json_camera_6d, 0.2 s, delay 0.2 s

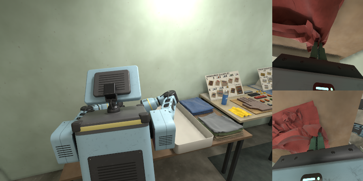R -25 365 1139, -6 93 38, 19 38 -91, 3. L -65 281 1340, 51 75 42, -18 -38 91, 4. Base. Camera 906, -9 -91 -40
{"right": {"position": [-0.025, 0.365, 1.139], "rotation": [0.981, -0.018, 0.194, 0.187, 0.379, -0.906], "gripper": 0.003}, "left": {"position": [-0.065, 0.281, 1.340], "rotation": [-0.841, 0.538, 0.055, -0.185, -0.381, 0.906], "gripper": 0.004}, "base": [0.000, 0.000, 0.000]}

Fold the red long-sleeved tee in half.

{"right": {"position": [0.002, 0.380, 1.149], "rotation": [0.983, -0.044, 0.180, 0.183, 0.379, -0.907], "gripper": 0.001}, "left": {"position": [-0.042, 0.296, 1.353], "rotation": [-0.808, 0.584, 0.079, -0.185, -0.377, 0.907], "gripper": 0.003}, "base": [0.000, 0.000, 0.000]}
